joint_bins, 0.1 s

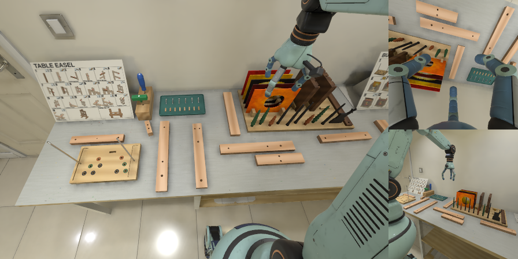R joints 5 14 90 1 70 -85, 480 -42 358, 0 0 -100, 19 98 0, 95, tips 0 -56 147, 47 28 147, -47 28 147. Torso joints 302. Base. Camera 41 213 742, 54 3 -84, 5 -100 0

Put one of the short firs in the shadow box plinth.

136 136 121 128 128 123 147 128 132 128 124 126 128 132 125 128 128 128 128 128
